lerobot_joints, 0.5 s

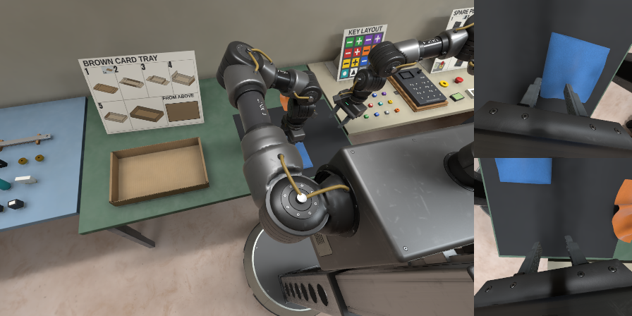R joints 97 29 -113 115 -63 -2 68, 458 -172 888, -1 11 -99, 96 28 2, 47. L joints 90 5 -114 105 -65 -3 100, 422 43 836, -5 -2 -100, -100 -2 5, 45. Torso joints 739. Base. Camera -11 393 1606, 46 -15 -88, -22 -97 4
{"right_j1.pos": 96.9, "right_j2.pos": 29.0, "right_j3.pos": -112.9, "right_j4.pos": 115.1, "right_j5.pos": -63.3, "right_j6.pos": -1.5, "right_j7.pos": 67.8, "right_grip.pos": 43, "left_j1.pos": 90.3, "left_j2.pos": 4.8, "left_j3.pos": -113.7, "left_j4.pos": 104.8, "left_j5.pos": -65.3, "left_j6.pos": -3.2, "left_j7.pos": 100.1, "left_grip.pos": 41, "t1.pos": 739.5, "forward.pos": 0.0, "left.pos": 0.0, "turn_left.pos": 0.0}

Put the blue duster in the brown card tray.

{"right_j1.pos": 99.4, "right_j2.pos": 32.2, "right_j3.pos": -114.0, "right_j4.pos": 108.9, "right_j5.pos": -64.8, "right_j6.pos": 2.9, "right_j7.pos": 53.9, "right_grip.pos": 44, "left_j1.pos": 87.6, "left_j2.pos": 0.7, "left_j3.pos": -114.9, "left_j4.pos": 97.6, "left_j5.pos": -65.1, "left_j6.pos": -2.9, "left_j7.pos": 98.0, "left_grip.pos": 40, "t1.pos": 739.2, "forward.pos": 0.0, "left.pos": 0.0, "turn_left.pos": 0.0}
